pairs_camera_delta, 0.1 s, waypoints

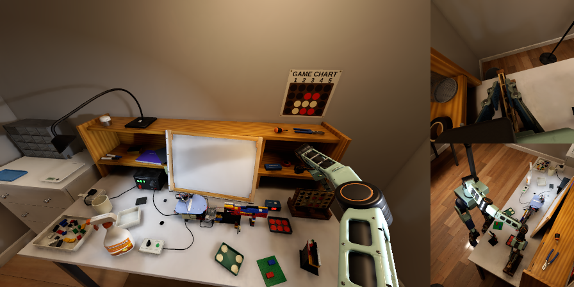R 614 240 793, 63 70 32, -11 49 -86, 18. Base. Head 22 30. Camera 824, 0 -87 -50

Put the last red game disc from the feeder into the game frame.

position x=+0 y=-4 z=-4 rotation rx=+0.1 ry=-0.3 rz=+0.1 grip=-1 | base forward=+0 left=+0 turn_left=+0.0 | head pan=-0.2 tilt=+0.1
